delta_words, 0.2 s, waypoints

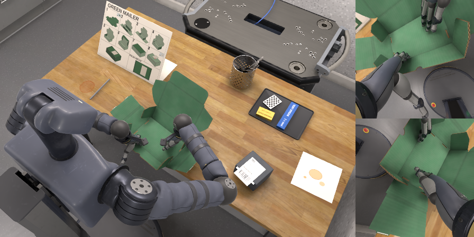R 22 1261 645, 37 84 -39, -59 54 61, 28, tips 56 104 74, 26 141 100, -4 153 102, -18 144 98, -40 123 85. L -204 1271 644, -18 90 -40, -37 -44 -82, 96, tips 15 36 106, 21 -130 107, 4 -130 109, -12 -128 106, -30 -124 84. Base. Camera 2063, 0 83 55, 100 0 0

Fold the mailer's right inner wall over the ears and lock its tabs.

R right 1 tipaway 0 close 1t500501500i501503497m500499501r500500500l500501500 L left 1 down 1 near 8 tipnear 1t500500501m501501500r500501501l500500499 B500500500
